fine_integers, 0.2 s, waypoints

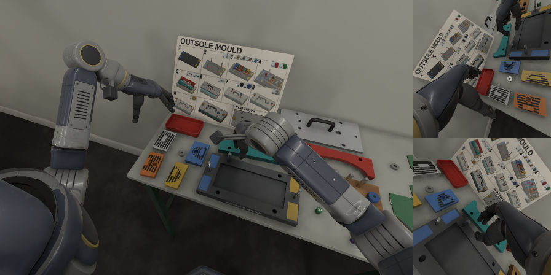R 492 58 97, 0 0 -100, 92 39 0, 25, tips 15 27 125, 24 67 125, 6 67 125, -10 40 66, -22 39 60. L 486 342 163, 0 0 -100, -71 70 0, 96, tips 15 12 123, 21 -106 124, 4 -106 125, -13 -107 122, -28 -104 102. Base. Camera 106 29 607, 60 22 -77, 34 -94 0
49184,5819,9707,17364,26173,-32,2525,1482,2662,12484,2377,6673,12529,594,6701,12530,-1006,4031,6587,-2159,3880,5977,48558,34163,16333,12086,-28956,4,9600,1505,1200,12308,2110,-10566,12423,401,-10620,12530,-1254,-10689,12155,-2815,-10437,10222,0,0,0

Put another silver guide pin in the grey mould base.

49956,820,10546,17380,26205,-35,2550,1461,2643,12484,2376,6751,12527,591,6707,12527,-1012,4073,6568,-2152,3888,5953,48549,34110,16325,12086,-28959,-6,9600,1505,1200,12308,2110,-10567,12423,400,-10620,12530,-1254,-10689,12155,-2815,-10437,10222,3,4,2
